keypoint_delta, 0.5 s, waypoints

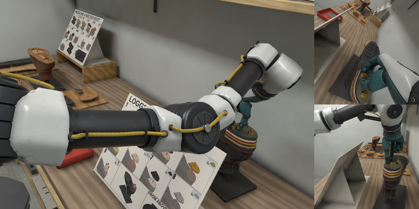R 252 421 744, 0 100 0, -48 0 88, 21, tips 15 29 124, 23 64 125, 6 65 125, -9 41 66, -21 39 59. Base. Camera 658, 2 44 90, 100 -4 0

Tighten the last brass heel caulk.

R500501499495499510505499495t500503500i500496500m500494500r500500500l500500500 B500500500
